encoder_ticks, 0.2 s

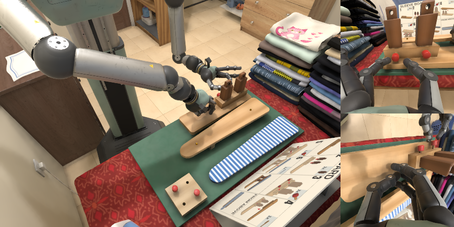R joints 67 -16 -114 61 -31 2 67, 391 317 71, -10 57 -82, -13 81 58, 0, tips 0 -1 142, 23 -5 142, 0 10 147, -23 -5 142. L joints -38 31 -23 74 64 31 138, 290 479 49, 97 25 0, 24 -95 -19, 26, tips 0 23 144, 23 -102 129, 0 -21 146, -23 -99 132. Torso joints 826. Camera 868 -22 730, -61 22 -76, 41 91 -6
2809,1862,749,2742,1691,2069,2816,0,0,-1,142,23,-5,142,0,10,147,-23,-5,142,1618,2399,1784,2886,2780,2397,3616,26,0,23,144,23,-102,129,0,-21,146,-23,-99,132,826

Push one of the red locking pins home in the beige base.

2795,1854,742,2719,1699,2075,2805,0,0,12,134,23,-4,142,0,-5,141,-23,-4,142,1618,2399,1784,2886,2780,2397,3616,26,0,22,144,23,-102,129,0,-22,146,-23,-103,128,826
